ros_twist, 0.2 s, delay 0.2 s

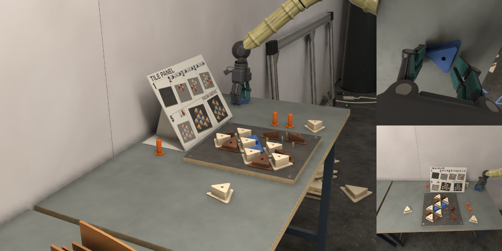R 713 -728 26, 0 1 -100, -70 -71 0, 66. Base. Camera 1097 1192 625, -6 -93 -35, -100 8 -3

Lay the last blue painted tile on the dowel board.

twist: {linear: {x: -0.001, y: 0.002, z: -0.004}, angular: {x: 0.00, y: 0.00, z: 0.00}}
gripper: {position: 0.034}
cmd_vel: {linear: {x: 0.000, y: 0.000}, angular: {z: 0.00}}
